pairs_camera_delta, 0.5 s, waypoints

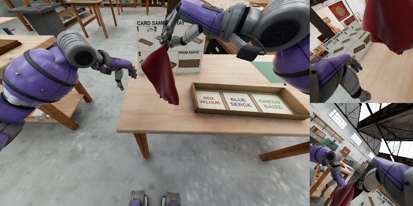R 31 -177 294, -59 14 79, -60 -73 -32, 0, tips 16 37 125, 21 51 126, 8 49 126, -13 47 122. L -122 -98 472, 5 56 83, -53 72 -45, 70, tips 15 -4 124, 21 -89 125, 4 -89 125, -12 -90 122. Base. Camera 1272, 0 -62 -79

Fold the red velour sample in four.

R: position x=+0 y=+0 z=+0 thumb thumb_x=+3 thumb_y=+34 thumb_z=-17 index index_x=-2 index_y=-21 index_z=-10 middle middle_x=-3 middle_y=-11 middle_z=-7 ring ring_x=+0 ring_y=+0 ring_z=+0 | L: position x=+1 y=-1 z=+0 grip=-1 thumb thumb_x=+0 thumb_y=+0 thumb_z=+0 index index_x=+0 index_y=+0 index_z=+0 middle middle_x=+0 middle_y=+0 middle_z=+0 ring ring_x=+0 ring_y=+0 ring_z=+0 | base forward=+0 left=+0 turn_left=+0.0
